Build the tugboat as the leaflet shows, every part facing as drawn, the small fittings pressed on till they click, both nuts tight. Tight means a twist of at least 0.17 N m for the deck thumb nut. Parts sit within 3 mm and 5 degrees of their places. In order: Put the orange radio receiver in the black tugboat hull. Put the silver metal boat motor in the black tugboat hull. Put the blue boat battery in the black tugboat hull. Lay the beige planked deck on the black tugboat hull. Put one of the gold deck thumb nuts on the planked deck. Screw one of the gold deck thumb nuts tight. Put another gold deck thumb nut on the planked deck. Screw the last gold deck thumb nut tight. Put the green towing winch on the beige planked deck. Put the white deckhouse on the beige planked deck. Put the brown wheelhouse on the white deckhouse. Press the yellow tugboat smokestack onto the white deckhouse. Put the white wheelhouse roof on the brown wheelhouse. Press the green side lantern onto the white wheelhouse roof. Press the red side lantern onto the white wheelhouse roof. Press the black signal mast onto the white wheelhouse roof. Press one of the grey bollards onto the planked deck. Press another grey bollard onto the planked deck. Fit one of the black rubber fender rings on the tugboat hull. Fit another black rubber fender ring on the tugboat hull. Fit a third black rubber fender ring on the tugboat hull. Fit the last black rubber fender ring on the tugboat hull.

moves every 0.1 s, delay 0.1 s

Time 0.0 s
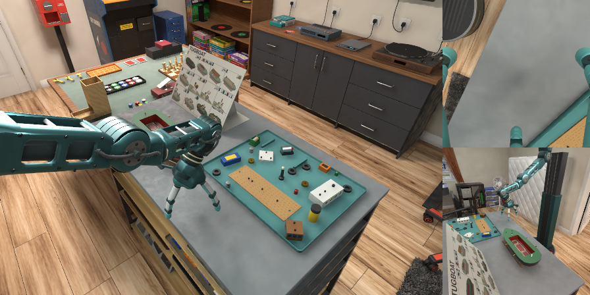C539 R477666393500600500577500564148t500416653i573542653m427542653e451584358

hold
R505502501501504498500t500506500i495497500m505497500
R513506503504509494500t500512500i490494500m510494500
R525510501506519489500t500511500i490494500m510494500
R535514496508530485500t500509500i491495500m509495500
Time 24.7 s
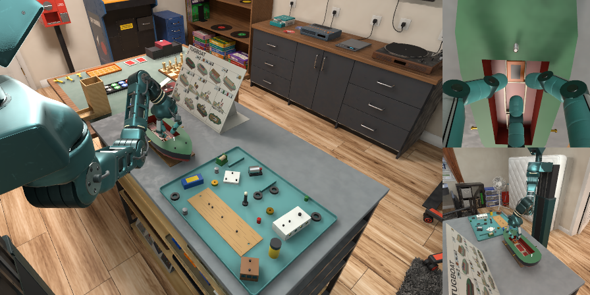C539 R446663482495599509402497483026t500479652i519511653m482510653e430637415

hold
hold
R500491500
R503483498501501500500t500497500i503502500m497502500
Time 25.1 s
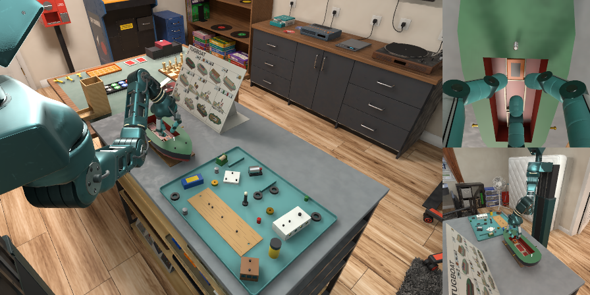C539 R446661482495599509402497483025t500479652i518510653m482510653e430636416

R516481492502506499500t500493500i506504500m494504500
R531486485504511498500
R546495478505513497500
R557504473505515496500
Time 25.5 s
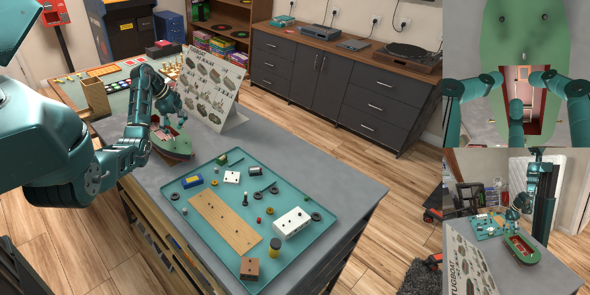C539 R457655476499599515400500495038t500472652i524514653m476514653e435638414

R561509470504517496500
R561509470503518497500
R561509471501519498500
R561509471500519500500
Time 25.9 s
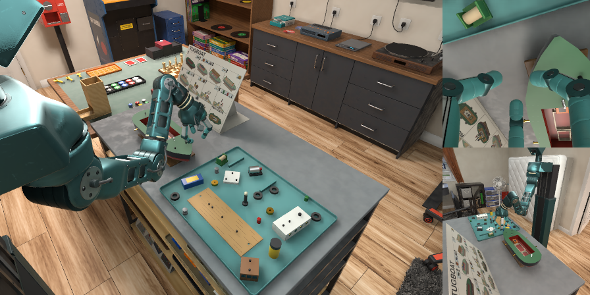C539 R480658465507598519402504517039t500472652i524514653m476514653e444644409

R561509471500520501500
R562509471500521502500
R562508471499522503500
R561508472498523504500
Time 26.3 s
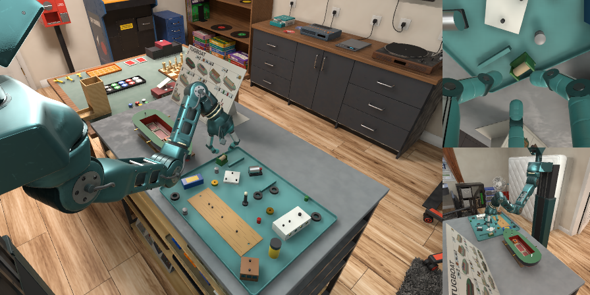C539 R506662453509598516411501545039t500472652i524514653m476514653e457644404

R558509473497524506500
R552510476496523507500
R533513485495519508500
R513516494495514507500
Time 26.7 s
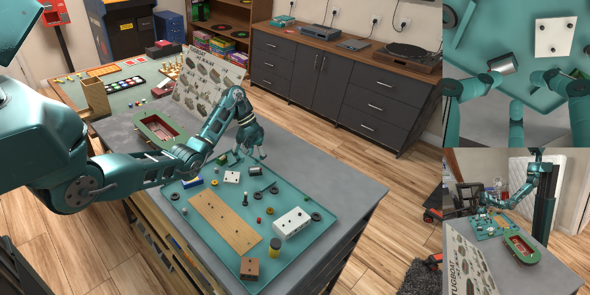C539 R528666441504600509431496572039t500472652i524514653m476514653e473634401

R501512500497508504500
hold
hold
hold
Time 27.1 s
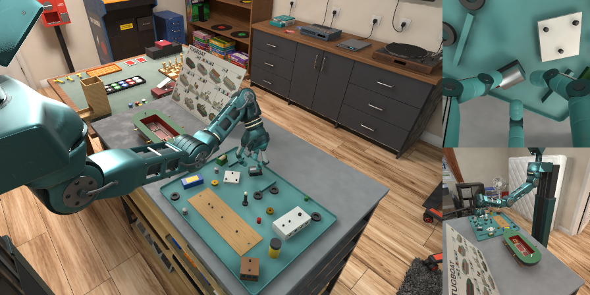C539 R529670441499600505438495579039t500472652i524514653m476514653e478627403

R500508499
R500515500
R500519500
R500517500
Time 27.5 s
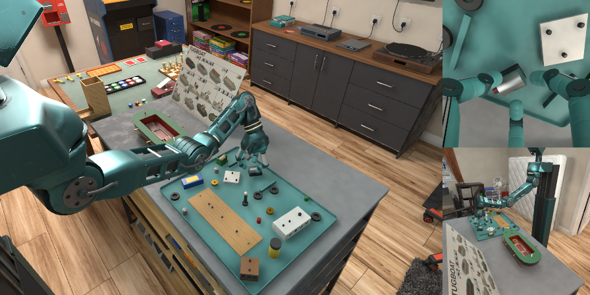C539 R529674441499600505438496579039t500472652i524514653m476514653e477628402

R500511500
R500504500
hold
Rt500502500i497498500m503498500
Rt500505500i495497500m505497500
